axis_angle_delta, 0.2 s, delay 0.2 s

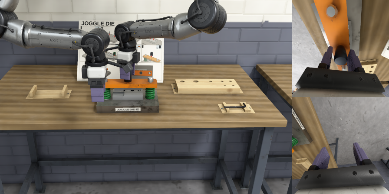R 223 -128 173, 1 0 -100, 96 -28 1, 68. L 17 29 142, 0 0 -100, -80 60 0, 42. Base. Camera 1181 -300 636, -85 30 -44, 32 95 2

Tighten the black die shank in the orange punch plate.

right position: 0.0 0.0 0.0
left position: -0.1 0.0 -0.2; rotation: 0.00 0.00 1.00 43.1
base: 0.0 0.0 0.0
